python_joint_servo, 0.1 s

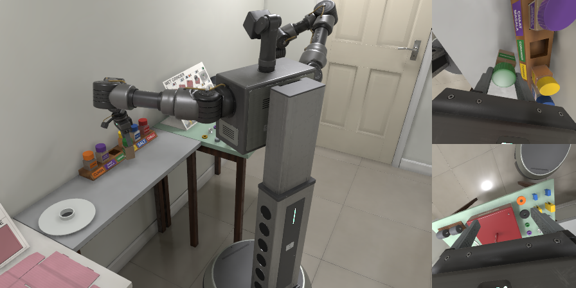R joints -35 130 32 137 -59 15 145, 371 -369 262, 0 0 -100, -31 95 0, 110. L joints 94 46 -108 83 -71 11 35, 561 384 124, -1 -13 -99, 100 -4 0, 46. Torso joints 751. Base. Camera -905 927 996, 70 -51 -51, -59 -81 0
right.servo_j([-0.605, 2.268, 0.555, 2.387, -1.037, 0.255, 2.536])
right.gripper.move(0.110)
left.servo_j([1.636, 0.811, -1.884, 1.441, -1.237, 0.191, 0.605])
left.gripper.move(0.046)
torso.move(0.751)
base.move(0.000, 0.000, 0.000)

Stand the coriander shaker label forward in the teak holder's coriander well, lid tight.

right.servo_j([-0.600, 2.270, 0.552, 2.387, -1.036, 0.258, 2.536])
left.servo_j([1.620, 0.828, -1.813, 1.428, -1.252, 0.128, 1.082])
left.gripper.move(0.032)
torso.move(0.749)
